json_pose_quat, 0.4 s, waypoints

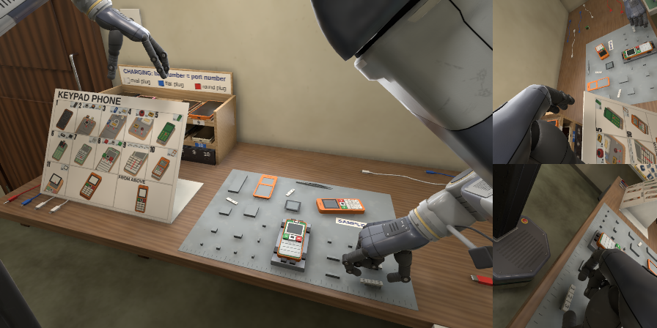R 272 -373 841, 0 1 -100, -11 99 1, 28, tips 16 17 107, 16 77 107, 6 44 74, -10 40 66, -22 39 60. L 428 195 1153, 0 0 -100, -42 91 0, 96, tips 15 12 123, 21 -106 124, 4 -106 125, -13 -107 122, -28 -104 102. Base. Camera -141 -245 1294, 83 25 -49, 29 -96 1
{"right": {"position": [0.272, -0.373, 0.841], "rotation": [0.001, 0.056, -0.998, -0.003], "gripper": 0.028, "thumb": [0.016, 0.017, 0.107], "index": [0.016, 0.077, 0.107], "middle": [0.006, 0.044, 0.074], "ring": [-0.010, 0.040, 0.066], "little": [-0.022, 0.039, 0.060]}, "left": {"position": [0.428, 0.195, 1.153], "rotation": [0.000, 0.217, -0.976, 0.001], "gripper": 0.096, "thumb": [0.015, 0.012, 0.123], "index": [0.021, -0.106, 0.124], "middle": [0.004, -0.106, 0.125], "ring": [-0.013, -0.107, 0.122], "little": [-0.028, -0.104, 0.102]}, "base": [0.000, 0.000, 0.000]}

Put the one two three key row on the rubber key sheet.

{"right": {"position": [0.271, -0.372, 0.827], "rotation": [0.001, 0.055, -0.998, -0.003], "thumb": [0.015, 0.017, 0.106], "little": [-0.022, 0.039, 0.059]}, "left": {"position": [0.429, 0.195, 1.153]}}
